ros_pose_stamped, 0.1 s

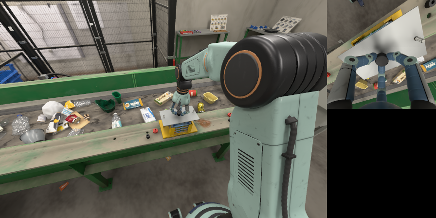R 488 -3 139, 0 0 -100, 86 51 0, 24, tips 0 -20 145, 18 11 146, -16 10 145. Base. Camera 51 192 639, 69 -16 -71, -22 -97 0
pose: {position: {x: 0.4882, y: -0.0035, z: 0.1385}, orientation: {x: -0.497, y: -0.868, z: -0.001, w: 0.003}}
gripper: {position: 0.0239}
thumb: {thumb_x: 0.0000, thumb_y: -0.0199, thumb_z: 0.1455}
index: {index_x: 0.0178, index_y: 0.0114, index_z: 0.1459}
middle: {middle_x: -0.0161, middle_y: 0.0097, middle_z: 0.1450}
base: {forward: 0.0000, left: 0.0000, turn_left: 0.000}

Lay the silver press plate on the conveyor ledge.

pose: {position: {x: 0.4884, y: -0.0035, z: 0.1595}, orientation: {x: -0.497, y: -0.868, z: -0.001, w: 0.002}}
gripper: {position: 0.0226}
thumb: {thumb_x: 0.0000, thumb_y: 0.0119, thumb_z: 0.1246}
index: {index_x: -0.0201, index_y: -0.0126, index_z: 0.1129}
middle: {middle_x: 0.0199, middle_y: -0.0113, middle_z: 0.1141}
base: {forward: -0.0002, left: -0.0001, turn_left: 0.000}
